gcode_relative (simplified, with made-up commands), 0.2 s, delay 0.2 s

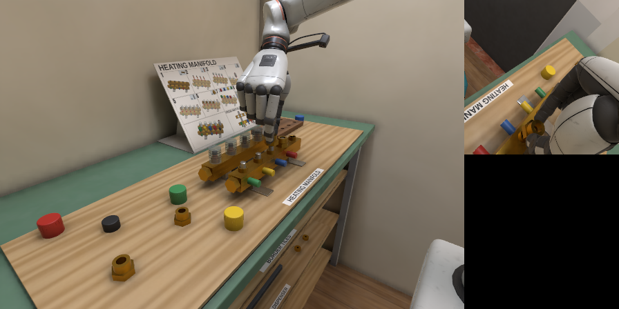R 539 8 117, 0 0 -100, -35 94 0, 6, tips 21 48 176, 23 87 178, 9 63 89, -15 60 79, -31 60 72. Base. Camera 209 499 321, 63 -66 -41, -73 -68 -2

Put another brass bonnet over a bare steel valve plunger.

G91 G1 X0.1 Y0.2 Z-4.7 A0.0 B0.0 C0.0 S0.0
